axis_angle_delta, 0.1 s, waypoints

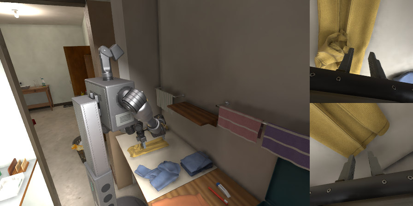R 536 37 76, 25 -10 -96, 69 71 10, 31. L 308 51 76, 14 -3 -99, -24 -97 0, 35. Base. Camera -330 -919 874, 60 73 -33, 76 -64 -5

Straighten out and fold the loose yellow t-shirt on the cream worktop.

right position: -0.4 -1.2 -0.1; rotation: 0.33 0.18 -0.93 14.0
left position: 0.0 0.0 -0.1; rotation: 0.01 0.44 0.90 0.7
